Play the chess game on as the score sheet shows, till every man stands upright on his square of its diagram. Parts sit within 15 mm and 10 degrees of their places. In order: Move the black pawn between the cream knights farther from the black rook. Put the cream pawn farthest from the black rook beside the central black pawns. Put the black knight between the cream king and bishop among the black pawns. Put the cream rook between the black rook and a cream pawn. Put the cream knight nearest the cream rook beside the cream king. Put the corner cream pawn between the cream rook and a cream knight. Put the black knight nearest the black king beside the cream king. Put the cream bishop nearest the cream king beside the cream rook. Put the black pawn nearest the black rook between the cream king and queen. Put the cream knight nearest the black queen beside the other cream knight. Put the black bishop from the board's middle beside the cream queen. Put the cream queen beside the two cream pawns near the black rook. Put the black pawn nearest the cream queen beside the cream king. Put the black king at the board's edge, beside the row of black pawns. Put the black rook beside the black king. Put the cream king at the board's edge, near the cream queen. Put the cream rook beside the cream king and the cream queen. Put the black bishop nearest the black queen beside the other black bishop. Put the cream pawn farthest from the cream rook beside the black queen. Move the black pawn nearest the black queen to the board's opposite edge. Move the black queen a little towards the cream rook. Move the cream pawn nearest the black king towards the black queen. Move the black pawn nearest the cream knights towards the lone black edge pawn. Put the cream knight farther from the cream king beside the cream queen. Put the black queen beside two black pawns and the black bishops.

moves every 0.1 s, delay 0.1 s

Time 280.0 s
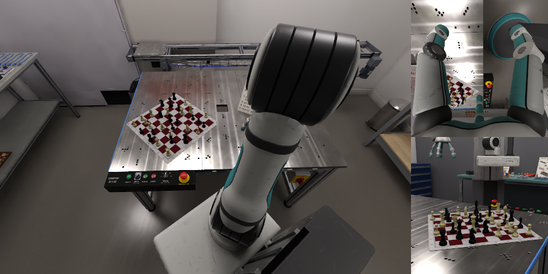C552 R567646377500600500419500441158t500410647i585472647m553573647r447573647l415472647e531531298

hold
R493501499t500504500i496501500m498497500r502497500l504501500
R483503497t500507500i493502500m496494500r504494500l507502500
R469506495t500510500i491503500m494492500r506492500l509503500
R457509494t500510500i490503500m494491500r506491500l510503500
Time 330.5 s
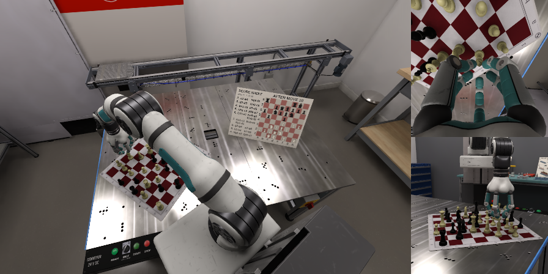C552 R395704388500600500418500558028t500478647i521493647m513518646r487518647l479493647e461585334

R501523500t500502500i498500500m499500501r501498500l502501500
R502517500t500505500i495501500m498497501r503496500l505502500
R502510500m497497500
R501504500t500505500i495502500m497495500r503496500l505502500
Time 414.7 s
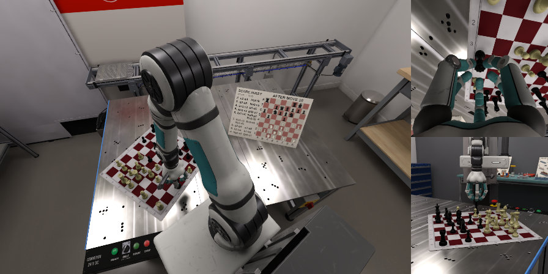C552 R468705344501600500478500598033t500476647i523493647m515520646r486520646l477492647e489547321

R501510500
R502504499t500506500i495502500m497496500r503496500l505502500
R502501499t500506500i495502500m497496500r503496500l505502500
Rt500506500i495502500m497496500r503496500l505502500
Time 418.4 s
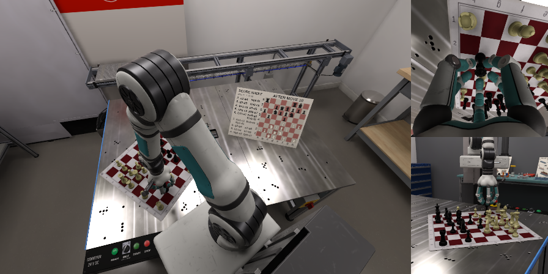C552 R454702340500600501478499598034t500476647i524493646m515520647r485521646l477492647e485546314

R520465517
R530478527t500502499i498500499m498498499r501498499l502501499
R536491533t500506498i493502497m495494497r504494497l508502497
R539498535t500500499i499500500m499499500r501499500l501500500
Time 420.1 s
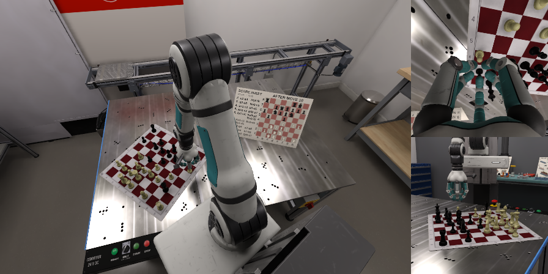C552 R482701367500600500478500598024t500480647i519494646m511516646r488516646l481494646e501546328

hold
hold
R501512499
R501524499
R501527500
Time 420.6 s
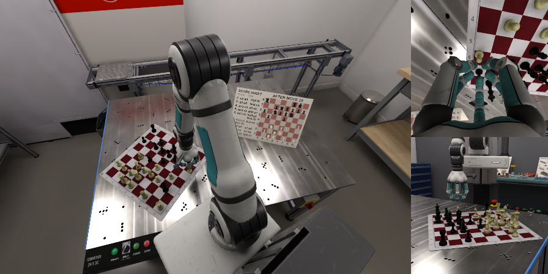C552 R482705367500600500478500598024t500480647i519494646m511516646r488516646l481494646e499550332

R501523500t500502500i499500500m500499500r501499500l501500500
R501517499t500505500i496501500m498496500r503496500l504501500
R501510499
R501504500t500505500i496502500m497496500r503496500l504502500
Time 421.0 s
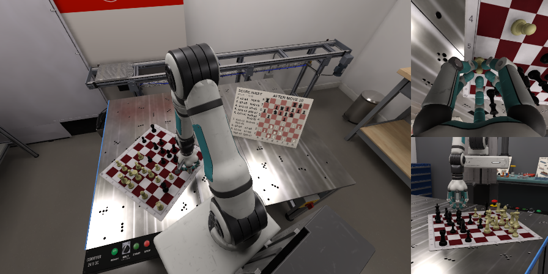C552 R482714367501600500478500598020t500482647i518494647m511515647r490515647l483494647e497555338

Rt500505500i496502500m497496500r503496500l505502500
Rt500505500i496502500m497496500r503496500
Rt500505500i495501500m497496500r503495500l505501500
R501497499t500500499i495501500m499499500r500499500l505502500
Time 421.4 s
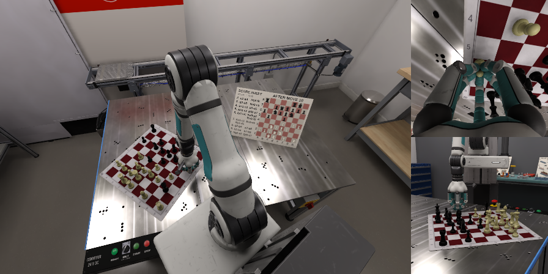C552 R482715367500600501478500598011t500487647i514496647m508511647r492511647l487496647e496555338

R500488498t500502499i498500499m498497498r502497498l502501499
R497477495500501500500t500507496i493502495m494492494r505492494l508502495
R488473484500506500500t500511494i488504491m491488491r509488491l513504491
R479478471500510500500t500512493i485505490m490486490r510486490l516505490
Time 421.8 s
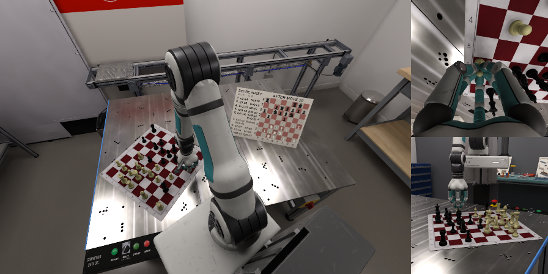C552 R481708365500600501480500598009t500488647i512496647m508510647r493510647l489496647e497549331

R473494465500512500500l515505490
R473510466499512500500
R483521478499508501500
R494524491
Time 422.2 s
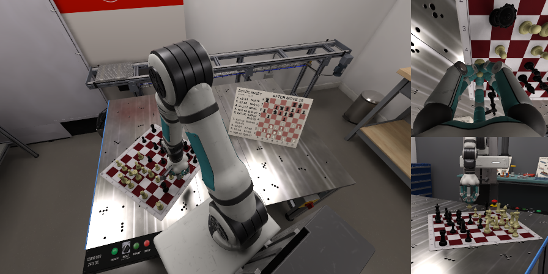C552 R470708352501600500497500600007t500489646i512496646m507510647r493510647l489497646e489550326

R500516498500501501500
R501505499
hold
hold
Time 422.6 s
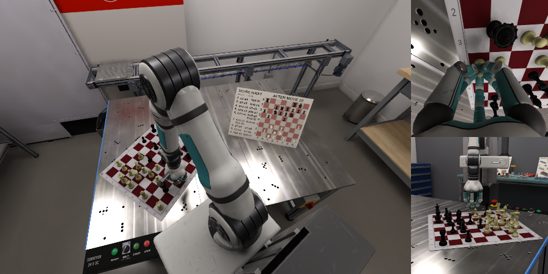C552 R469714350500600500499500600007t500489646i512496646m507510647r493510647l489497646e487553328

R501502500t500508496i490504494m493490493r507490493l511503493
R501504500t500503499i496501498m497497498r503497498l504501498
R501503500t500499500i501500500m500501500r500501500l499500500
R501501500
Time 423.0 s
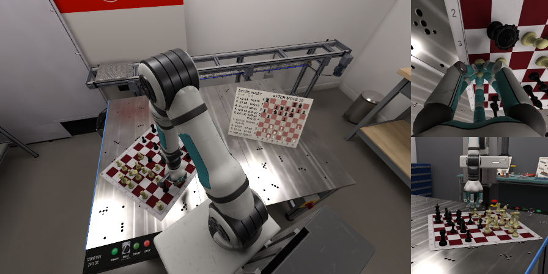C552 R469715350500600500499500600009t500488647i512496646m508510647r493510647l489496647e486554329

Rm501500500r499500500
Rt500499499i501500499m501501499r499500499l499500499
Rt500497499i503499499m502502499r498502499l497499499
Rt500492500i507497500m504506500r496506500l493498500
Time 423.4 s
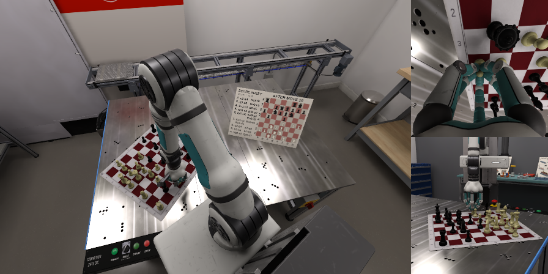C552 R469715350500600500499500600012t500486646i514496646m509512646r492511646l487496646e486554329

Rr496506500
Rt500496501i504499501m502504501l495498501
Rm501501500r499501500
hold
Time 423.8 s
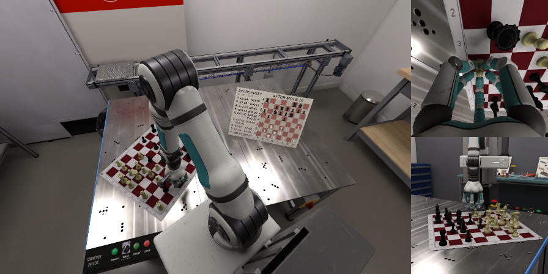C552 R469715350500600500499500600024t500480647i520494646m512516647r488516646l481494647e486554329

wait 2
R500489500
R498478502
R489471509
R479471517
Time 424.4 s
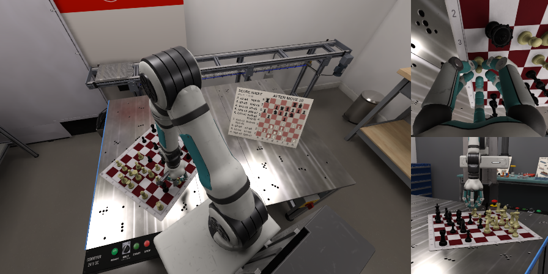C552 R467709351500600500499500600024t500480647i520494646m512516647r488516646l480494647e489549325

R470478524
R464487528
R462494529
R462497529
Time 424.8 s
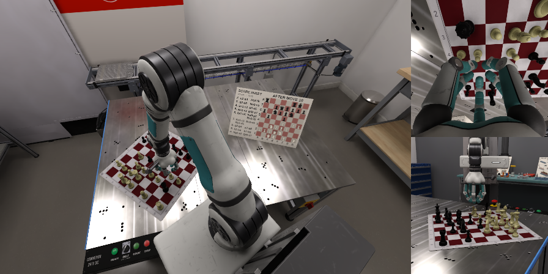C552 R453701362500600500499500600024t500480647i520494646m512516647r488516646l480494647e486551325

R462499529
R462499529
R463500529
R465500527
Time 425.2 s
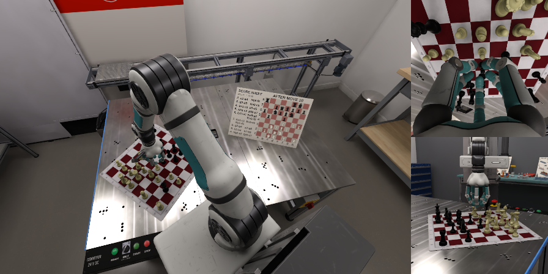C552 R436701375501600500499500600024t500480647i520494646m512516647r488516646l480494647e479559330

R472500522
R480500516
R490499508
hold
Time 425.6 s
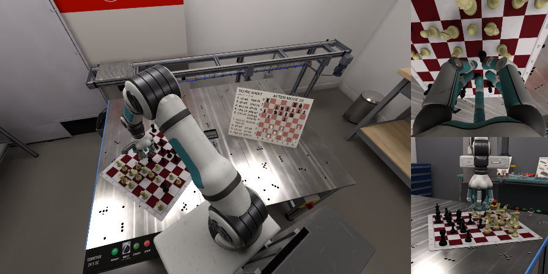C552 R424701383501600500499500600024t500480647i520494646m512516647r488516646l480494647e475566333

hold
hold
hold
hold
R501511500
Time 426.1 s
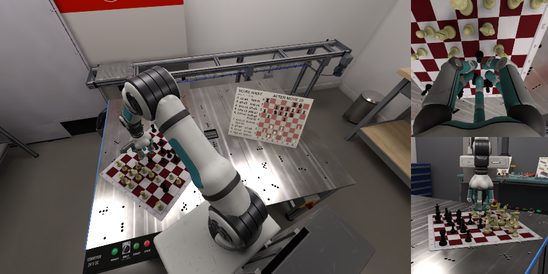C552 R424701383500600500499500600024t500480647i520494646m512516647r488516646l480494647e475565333

R501523500
R502527500
R501523500t500502500i499500500m499499500r501499500l502501500
R501517500t500506500i495501500m497496500r503496500l505502500
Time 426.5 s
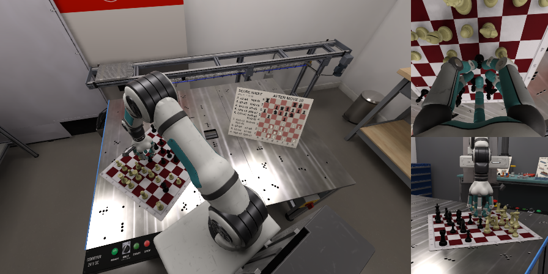C552 R424711383500600500499500600024t500480647i520494646m512516647r488516646l480494647e472572336

R502510499
R502504499t500506500i495501500m497496500r503496500l505502500
Rt500506500i495502500m497496500r503496500l506502500
R501499500t500506500i495502500m497496500r503496500l506501500
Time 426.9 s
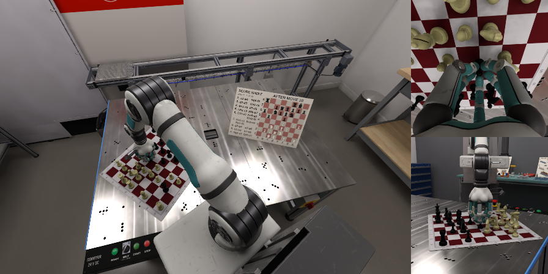C552 R424715383500600500499500600013t500486647i515495647m509512647r491512647l485496647e471574337

Ri495502500m496496500r503496500l506502500
R501498500t500500499i494502500m499500499r500500499l502500499
R500489501t500504498i497501499m497497498r502497498l504501498
R499478503500499500500t500509496i492502495m494492495r506492495l510503494
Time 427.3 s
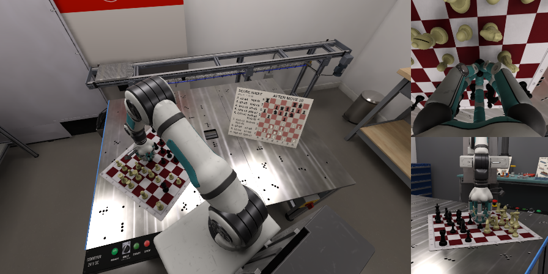C552 R424714383500600500499500600011t500488648i512496648m508512648r492512648l488496648e471573336

R495467509500496500500t500513494i487504491m491487492r509487492l516505491
R490462516500492500500t500514492i484505489m489484489r511485489l518506488
R483473527500488500500l517505489
R478491533500486500500
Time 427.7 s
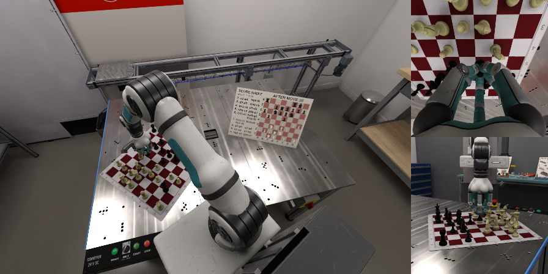C552 R420700389500600501490499599008t500490647i511497647m508511647r493511647l489497647e473570336

R481514529499488500500i485504490r510486490l516505490
R487530521500491500500
R495533510501495500500
R499526503
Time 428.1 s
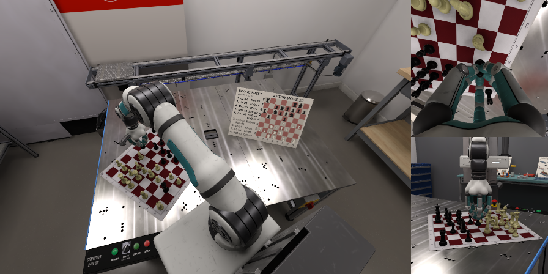C552 R413708400501600500474500596008t500490647i511497647m508511647r493511647l489497647e468585341

R501513500
hold
hold
hold
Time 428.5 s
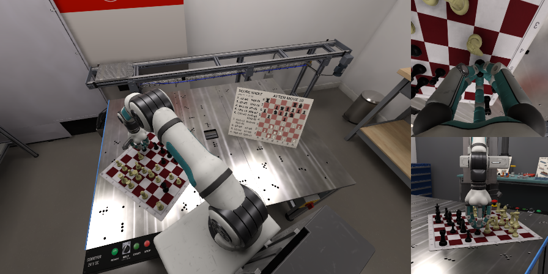C552 R412714400501600500473500596008t500490647i511497647m508511647r493511647l489497647e468587342

hold
R501502500t500506497i492502496m494492495r505493496l508503496
R501505500t500499500i499500500m500499500r500499500l501500500
Ri501500500m500501500r500501500l499500500
Rm500501500r500501500
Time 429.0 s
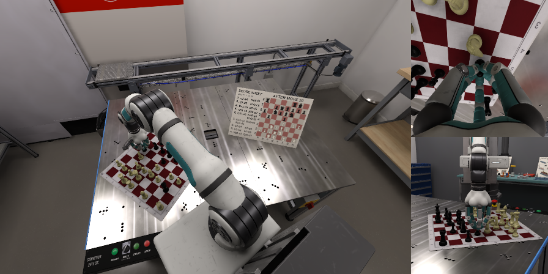C552 R412715401500600501473500596010t500489648i512497647m508511648r492511648l488496648e467588342

Rt500500499i501500499m500501499r500501499l499500499
Rt500499499m501501499r499501499
Rt500495499i505498499m503504499r497504499l496498499
Rt500490499i507497500m505507499r495507499l492497499
Rl492497499
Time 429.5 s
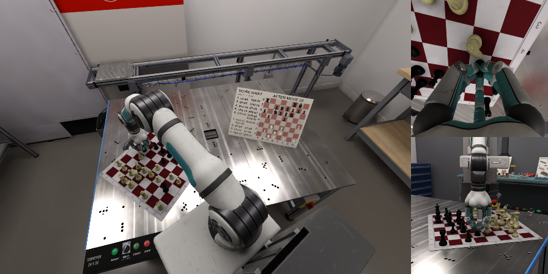C552 R412715400500600501473500596016t500486647i515496646m510514647r490514647l486496647e467588342

Rt500495500i504498500m502503500r498503500l495498500
Rt500499500i501499500m500499500r500499500
Rt500501500l500500501
hold
hold
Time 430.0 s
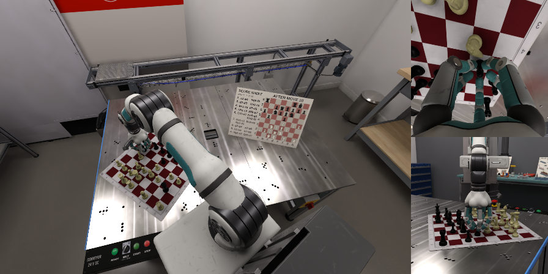C552 R412715400500600501473500596025t500480646i519494646m512516646r488516646l480493647e467588342

Rm499500500
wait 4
R502499500
hold
hold
hold
R501490499
R501481498500499500500t500498500i502499500m502502500r499502500l498500499
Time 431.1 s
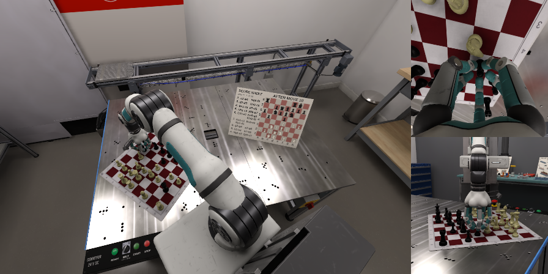C552 R412714400500600501473500596025t500480646i519494646m512517646r488516646l480493647e468587342

R501471495500498500500t500495500i505499500m503504500r497504500l496499499
R500466491500497500500
R498470482500494500500l497499500
R496479475499491500500
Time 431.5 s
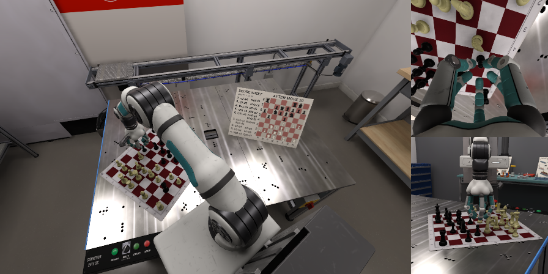C552 R412701396500600501468499595033t500475646i524493646m514520646r485520646l477493646e469577338

R496490476499491500500
R497498482500493500500
R499500489500496500500
hold
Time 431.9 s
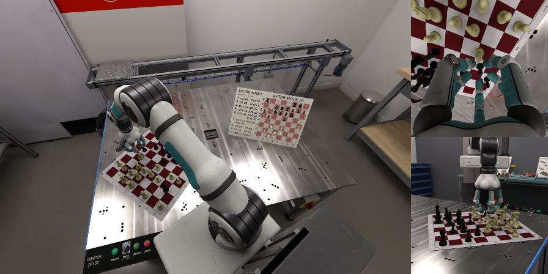C552 R410699388500600501458499591034t500475646i524492646m515520646r485520646l476493646e469573334

hold
hold
R501511500
R501523500
R501527500
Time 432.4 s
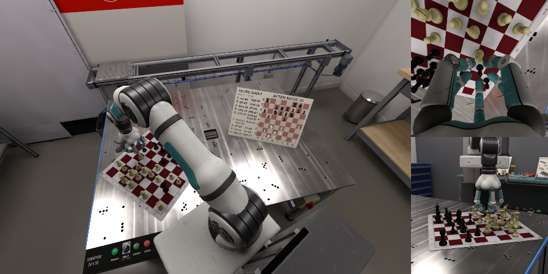C552 R410703388500600500458500591034t500475646i524492646m515520646r485520646l476493646e467576335

R501523500t500501500i499500500m499499500l501500500
R502517500t500504500i495501500m498496500r502497500l504501500
R502510500
R501504500t500504500i495501500m497496500l504501500
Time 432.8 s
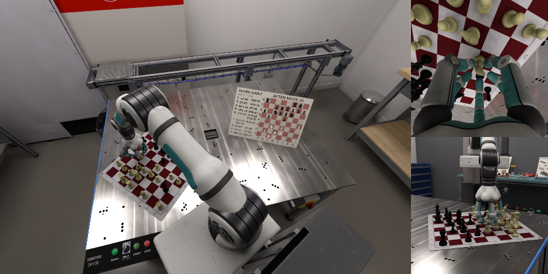C552 R410712388500600500458500591031t500477646i522493647m514519646r486519646l478493646e466581337

Rt500504500i495502500m497496500r503497500l504501500
Rt500504500i495502500m497496500r503497500l504501500
Rt500504500i495502500m497496500l504501500
Rt500504500i495502500m497496500r502496500l504501500
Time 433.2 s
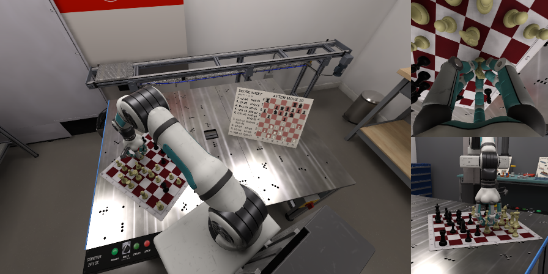C552 R410713388500600500458500591022t500481646i517495647m511515647r488516646l482494646e466581337

Rt500499500i495502500m499500500r499500500l504502500
R502497500t500499500i495502500l504502500
R502487499i494502499l505502500
R502475497500499500500i494502500m500500499r501501500l505501500
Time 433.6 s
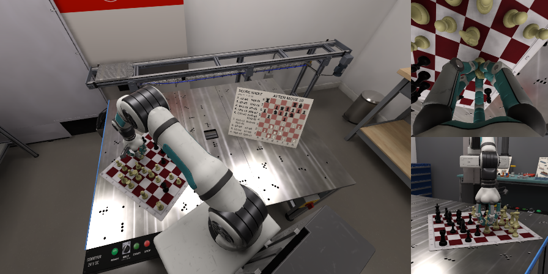C552 R410712388500600500458500591022t500481647i512497647m510514647r487516647l486496647e466580336

R504462491500497500500t500502499i497501498m498497498r502498499l503501498
R507455484500496500500t500506497i491502494m494492495r506493496l508502494
R510455475500493500500t500510495i486504490m491488493r509488493l513504491
R513461467499490500500t500510494i484505489m490487491r510488491l515504490
